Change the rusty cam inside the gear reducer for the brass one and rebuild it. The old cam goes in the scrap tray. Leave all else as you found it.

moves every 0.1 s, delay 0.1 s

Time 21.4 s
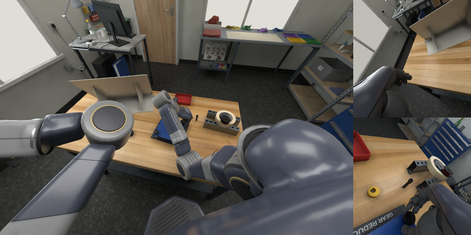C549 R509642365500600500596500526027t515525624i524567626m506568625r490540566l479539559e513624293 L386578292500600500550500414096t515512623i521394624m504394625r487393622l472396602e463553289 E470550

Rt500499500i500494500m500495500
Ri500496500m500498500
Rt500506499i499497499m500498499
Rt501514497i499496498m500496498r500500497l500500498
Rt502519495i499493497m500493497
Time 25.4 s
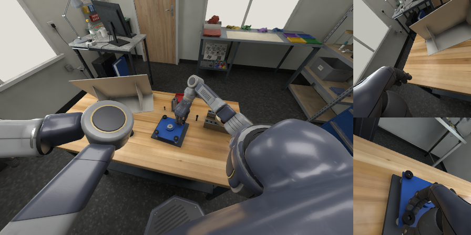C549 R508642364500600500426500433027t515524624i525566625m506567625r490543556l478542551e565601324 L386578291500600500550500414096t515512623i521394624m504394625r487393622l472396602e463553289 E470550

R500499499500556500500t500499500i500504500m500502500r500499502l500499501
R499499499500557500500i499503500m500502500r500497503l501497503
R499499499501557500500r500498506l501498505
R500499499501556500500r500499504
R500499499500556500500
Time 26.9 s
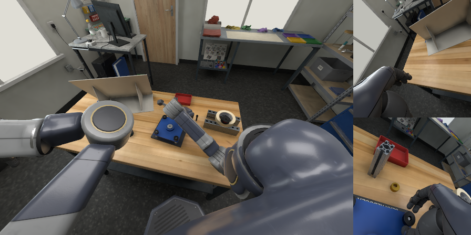C549 R509642365499600500563501578033t515523624i524570625m506570625r490540566l479539560e548626299 L386578292500600500550500414096t515512623i521394624m504394625r487393622l472396602e463553289 E470550

R499498499500521499500e465502498
R500499499500515500500e461506486
R501501498500513500500e464504485
R501501498500512499500e467501489
R500500499500512499500e470499492
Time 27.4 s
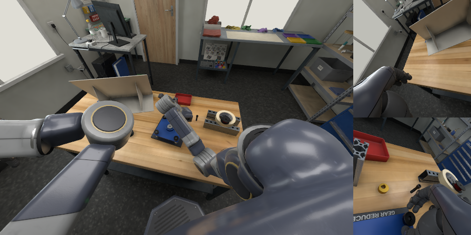C549 R509642365499600500586500551033t515523624i524570625m506570625r490540566l479539560e531627297 L386579292500600500550500414096t515512623i521394624m504394625r487393622l472396602e463553289 E470550

R500499499500512500500e472497494
R501499499500512500500e473495495
R501500499500512500500e475494496
R500500499500512500500e477493498
R500499499500508500500
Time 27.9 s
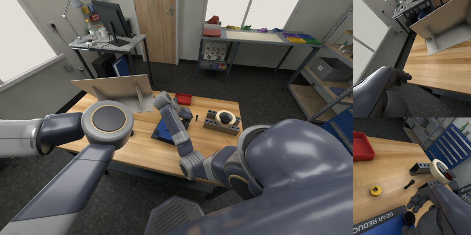C549 R509642365500600500595500531033t515523624i524570625m506570625r490540566l479539560e516625293 L386578292500600500550500414096t515512623i521394624m504394625r487393622l472396602e463553289 E470550

R500499499
hold
hold
Rt500502500i500497500m500497500
Rt500504500i500495500m500496500
Rm500496500
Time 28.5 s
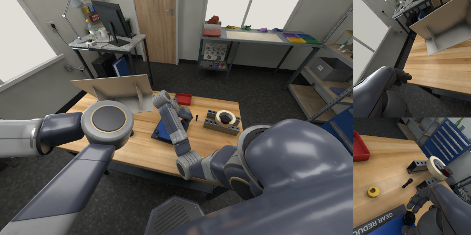C549 R509642365500600500597500526030t515524624i524569625m506569625r490540566l479539560e513624293 L386578292500600500550500414096t515512623i521394624m504394625r487393622l472396602e463553289 E470550

Rt500504500i500495500m500495500
Rt500499500i500495500m500496500
Ri500495500m500495500
Rt500503500i500499500m500499500
Rt501510498i499497498m500497498r500500498l500500498
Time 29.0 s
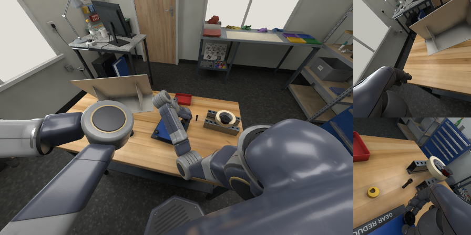C549 R509642365500600500597500526024t515525624i524563626m506564626r490540566l479539560e513624293 L386578292500600500550500414096t515512623i521394624m504394625r487393622l472396602e463553289 E470550

Rt501516496i499494497m500494497r500500497l501500497
Rt501517495i499492497m499492496
R500499499500498500500i499491498r500500497l501501497
R501499499500482500500t502515496r500500497
R501499499500464500500m500492497l501500498
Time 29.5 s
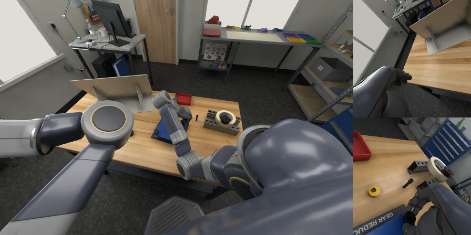C549 R509642365500600500595500531020t515528624i524563625m506564625r490540562l479539556e514624293 L386578292500600500550500414096t515512623i521394624m504394625r487393622l472396602e463553289 E470550

R500499499500453500500r500500497l500500498
R500499499501447500500
R500499499501445500500t500516496r500501497l500500498
R500500499500446500500
R500500499500446500500t499516496m500493498r500501498l500501498
